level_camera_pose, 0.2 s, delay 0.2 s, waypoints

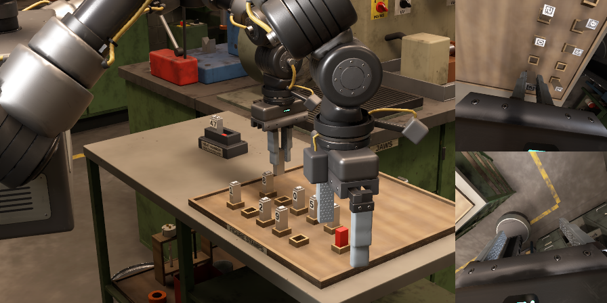R 125 421 812, 0 100 0, 20 0 -98, 110. L 88 549 1409, 0 100 0, -83 0 -56, 19. Camera 1510, -1 35 94, 100 4 0
R531605453500600500520500402110 L522637602500600500417500444019

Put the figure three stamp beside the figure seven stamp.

L514633626500600500418500443000
